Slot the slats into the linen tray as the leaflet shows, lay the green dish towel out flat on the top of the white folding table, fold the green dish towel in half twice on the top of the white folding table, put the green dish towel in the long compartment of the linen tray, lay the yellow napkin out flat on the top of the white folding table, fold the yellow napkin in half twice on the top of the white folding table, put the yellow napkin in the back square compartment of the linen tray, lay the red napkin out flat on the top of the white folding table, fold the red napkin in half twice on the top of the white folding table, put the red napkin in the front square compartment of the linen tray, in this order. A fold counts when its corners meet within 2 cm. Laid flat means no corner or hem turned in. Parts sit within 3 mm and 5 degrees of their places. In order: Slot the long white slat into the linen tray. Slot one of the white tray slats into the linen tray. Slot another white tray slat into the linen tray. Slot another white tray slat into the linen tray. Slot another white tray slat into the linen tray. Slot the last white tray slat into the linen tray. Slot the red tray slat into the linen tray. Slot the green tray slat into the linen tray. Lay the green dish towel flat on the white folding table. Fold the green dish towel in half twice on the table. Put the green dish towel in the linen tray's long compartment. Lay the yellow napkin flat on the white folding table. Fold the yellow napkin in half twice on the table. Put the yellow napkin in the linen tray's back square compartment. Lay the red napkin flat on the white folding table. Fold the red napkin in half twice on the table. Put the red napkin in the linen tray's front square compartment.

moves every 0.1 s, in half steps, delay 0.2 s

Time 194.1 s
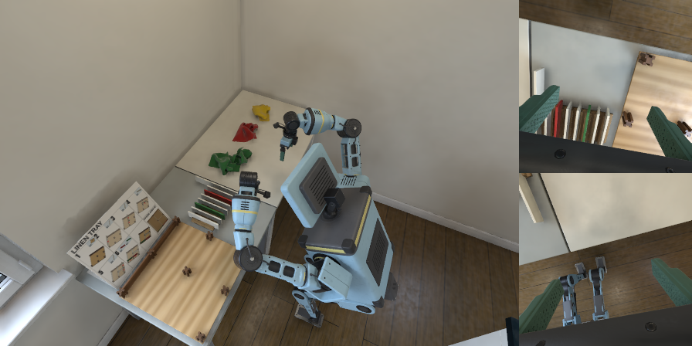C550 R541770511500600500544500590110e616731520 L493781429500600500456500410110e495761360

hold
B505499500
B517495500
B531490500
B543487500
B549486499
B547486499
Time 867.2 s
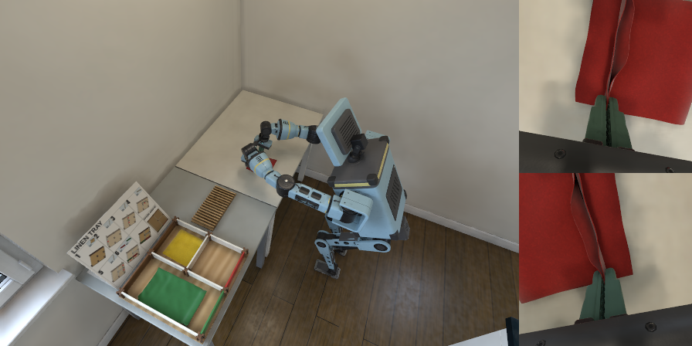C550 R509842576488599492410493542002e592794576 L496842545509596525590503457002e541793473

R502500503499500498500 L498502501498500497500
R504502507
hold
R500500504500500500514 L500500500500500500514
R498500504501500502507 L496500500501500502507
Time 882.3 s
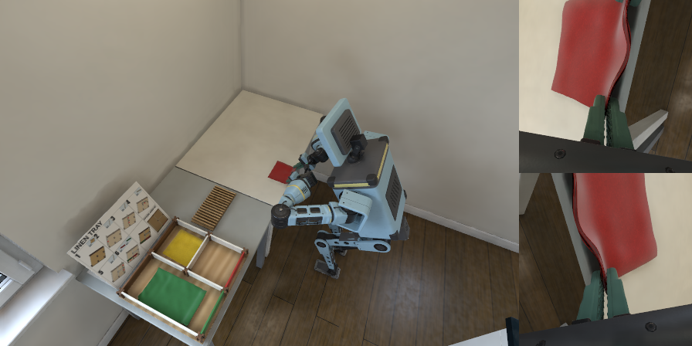C550 R565844549437576516431436532006e619805615 L552844521456575549570563467005e533798430

hold
L500502500500500500495
hold
hold
hold
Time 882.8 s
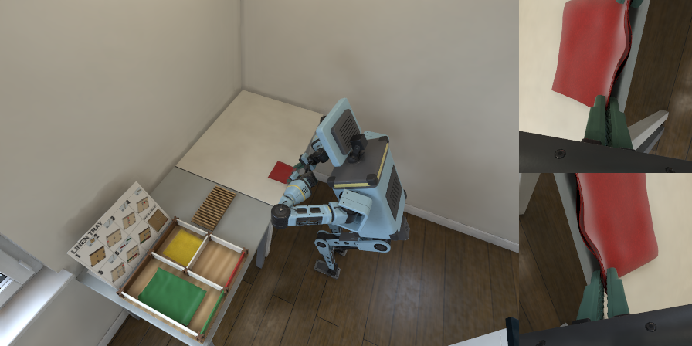C550 R565844549437576516430436532006e619805615 L553844520455574550570564467003e533798430

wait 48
R497484502498500497500 L498486501497500495500
R495466503496500493500 L496468500496500493500
R490454503495500491500 L494454501495500491500
R489450504496500489500 L492448502495500491500
R490448506496500489500 L487444505497500490500
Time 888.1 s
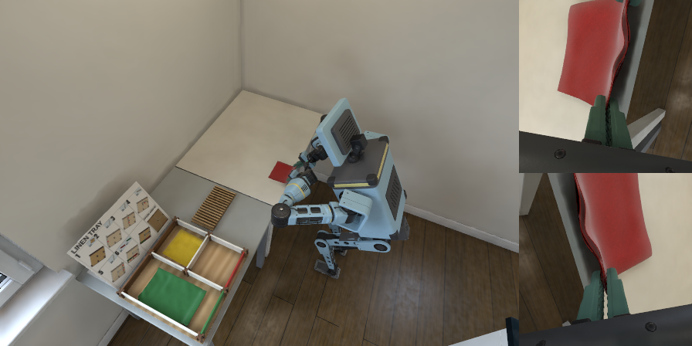C550 R564838549440579514428439534006e619802615 L552838520459578548573560466003e533794429

R488448507494500490500 L482446508497500490500
R480444509494500490500 L477444511495500491500e502462496
R473440513497500490500 L472442516495500491500
R470442515497500490500 L471442517497500490500
R467446519495500491500 L468444516497500490500
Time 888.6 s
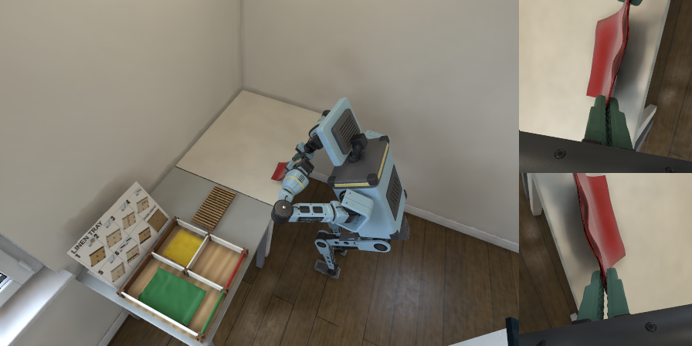C550 R559822552449585510422449536006e618791615 L546822523466583544578551464003e534784429

R463444519496500493500 L464440518496500493500
R463444519496500493500 L464442521495500491500
R459446521495500491500 L461444520495500491500
R455446522497502490500 L459446521498500492500
R456448523498500492500 L456448523498500492500
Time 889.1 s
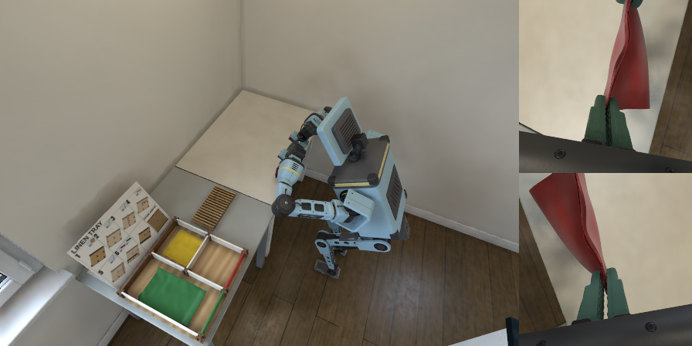C550 R549807557456590506418457538006e616784612 L537806528474587541582543461003e534777433

R457452525496500493500 L452454526496500493500
R453460527497500495500 L449460528496500493500
R451468524498500497500 L450468525497500495500
R458474520498500497500 L456476519
R469482514 L467484515499500498500
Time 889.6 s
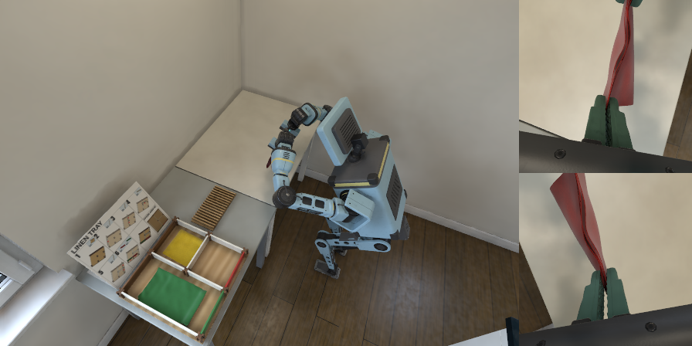C550 R536795564463593504415464539006e610777605 L523794535480590538585535460003e535772442

R483492507 L482490508
R495498503500502500500
L500500500
hold
hold
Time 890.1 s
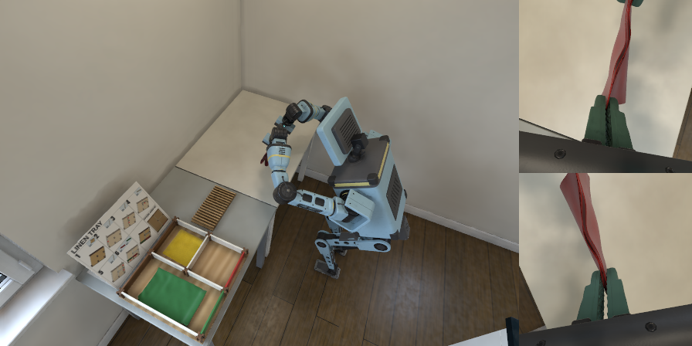C550 R532792566464593503415466540006e608775603 L519792537481591538585535460003e536771445

hold
hold
hold
hold
hold
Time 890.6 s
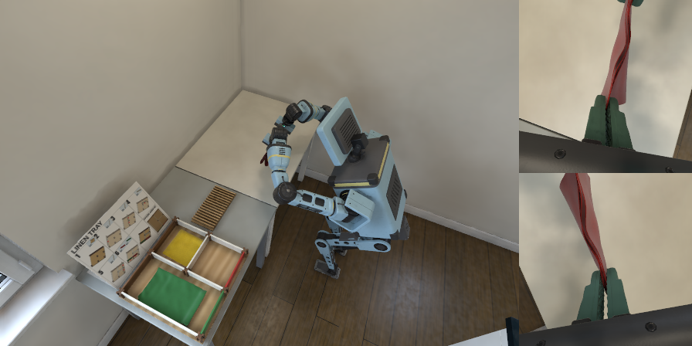C550 R532792566464593503415466540006e608775603 L519792537481591538585534460003e536771445

hold
hold
hold
hold
hold
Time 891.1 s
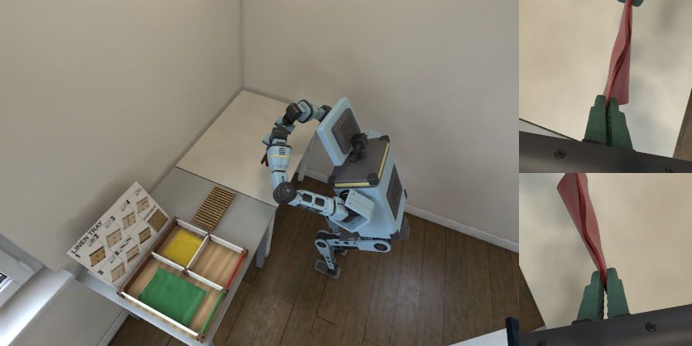C550 R532792566464593503415466540006e608775603 L519792537481591538585534460003e536771445

hold
hold
hold
hold
hold
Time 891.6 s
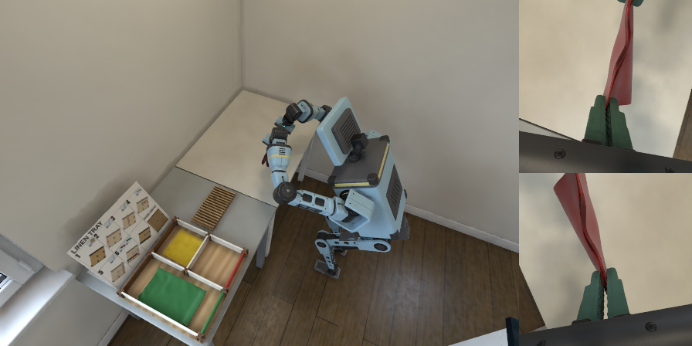C550 R532792566464593503415466540006e608775603 L519792537481591538585534460003e536771445

hold
hold
hold
hold
B501501500
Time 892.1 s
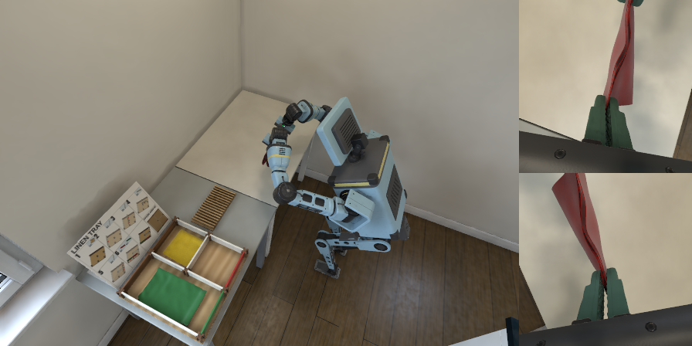C550 R532792566464593503415466540006e608775603 L519792537481591538585534460003e536771445

B501503500
B500506500
B500508500
B500510500
B500511500
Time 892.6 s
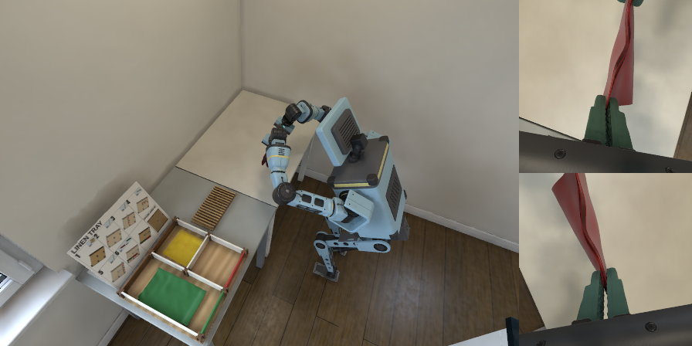C550 R530792564464593503415466540006e607775601 L518792535481591538585534460003e535771443

B500513500
B500515501
B500517501
B500519500
B500521500
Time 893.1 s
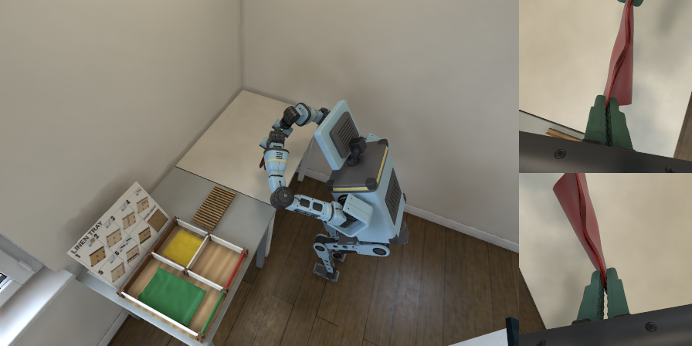C550 R527792556464593503415466540006e604775594 L514792528481591538585534460003e531771436

B500522500
B500523500
B500525501
B500527501
B500528500
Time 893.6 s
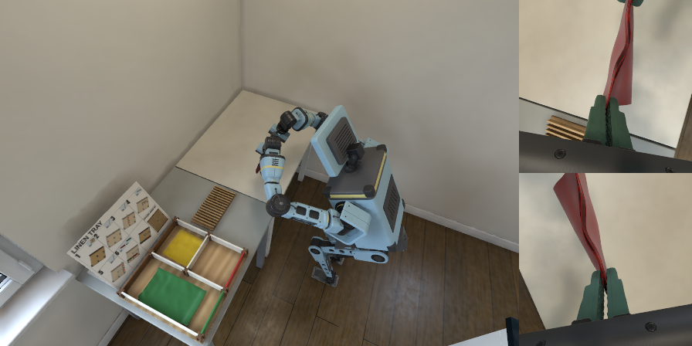C550 R521792545464593503415466540006e598775582 L509792517481591538585534460003e526771425

B500530500
B500531501
B500532501
B500533500
B500535500
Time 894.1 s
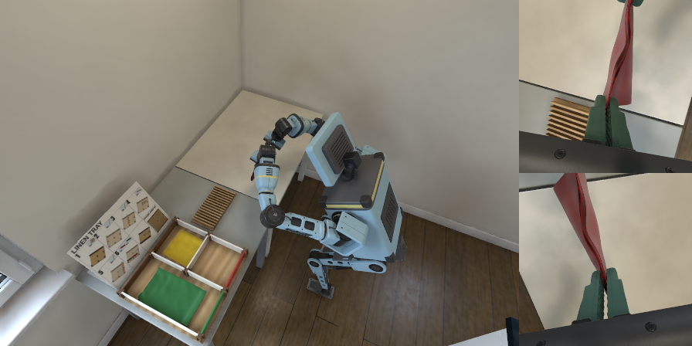C550 R514792530464593503415466540006e591775567 L501792501481591538585534460003e519771409

B500536501
B500536501
B501537500
B501538500
B500538501
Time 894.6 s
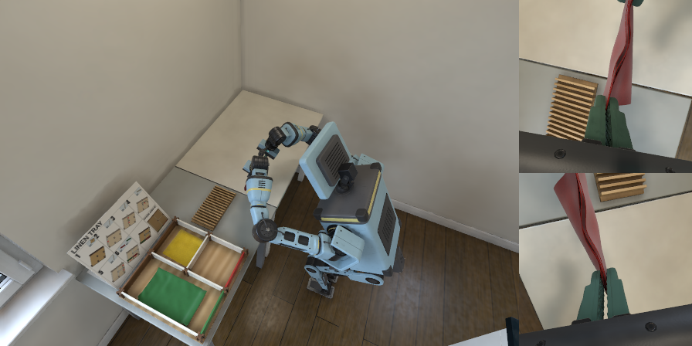C550 R505792512464593503415466539006e582775549 L492792483481591538585535460003e510771391

B500538501
B500539501
B500540500
B500540500
B500540501
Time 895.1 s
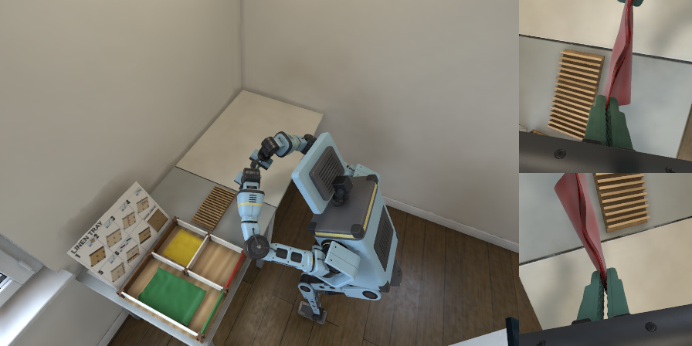C550 R495792492464593503415466539006e572775529 L483792463481591537585534461003e501771371

B500540501
B500540501
B500539501
B500539500
B500539500
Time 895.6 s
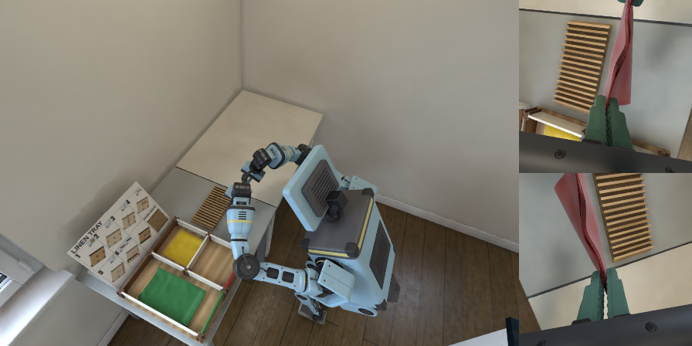C550 R486792471464593503415466539006e562775509 L473792442481591537585534461003e491771351

B500539501
B501538501
B501537500
B500536500
B500535501
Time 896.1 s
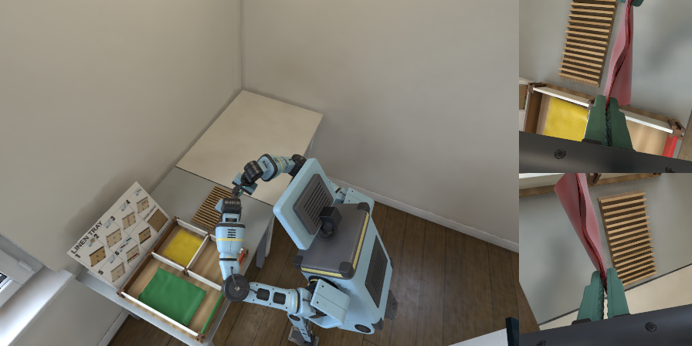C550 R476792452464593503414466539006e553775490 L463792423481591537585534461003e482771332

B500535501
B500534501
B500532500
B500531500
B500530500
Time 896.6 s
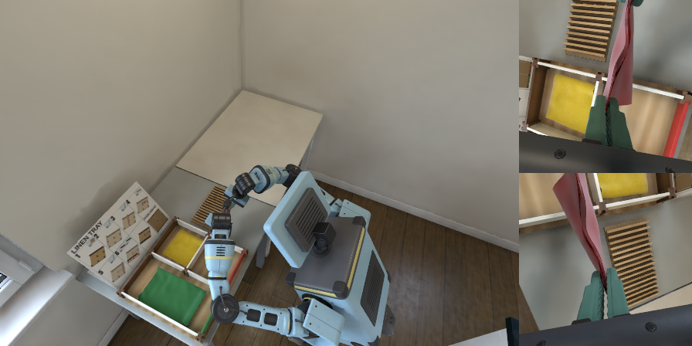C550 R468792434464593503414466539006e544775473 L455792405480591537586534461003e474771314

B500529501
B500527501
B500526500
B500524500
B500522500
